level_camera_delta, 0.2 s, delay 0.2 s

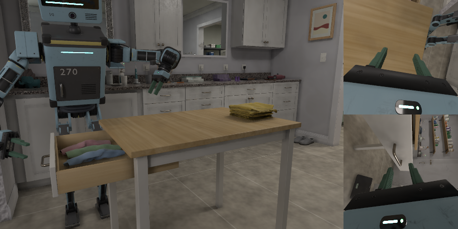R -605 308 900, 95 21 -23, 24 -97 9, 42. L -102 107 1259, -44 87 -22, -46 -1 89, 70. Base. Camera 1017, 0 18 98, 100 1 0

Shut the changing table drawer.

R522515494497500500500 L500500500 B500500500
